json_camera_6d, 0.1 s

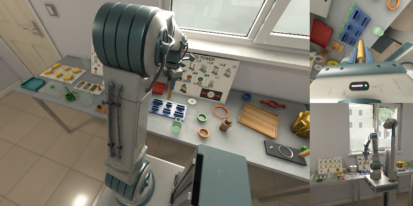R 81 -89 682, 0 66 75, 36 70 -62, 21. Base. Head -72 49. Camera 734, 0 -66 -75
{"arm": {"position": [0.081, -0.089, 0.682], "rotation": [0.935, -0.267, 0.235, 0.356, 0.703, -0.616], "gripper": 0.021}, "base": [0.000, 0.000, 0.000], "head": [-1.248, 0.850]}

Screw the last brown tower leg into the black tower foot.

{"arm": {"position": [0.082, -0.088, 0.682], "rotation": [0.934, -0.266, 0.236, 0.356, 0.703, -0.615], "gripper": 0.000}, "base": [-0.048, 0.000, -0.001], "head": [-1.248, 0.850]}
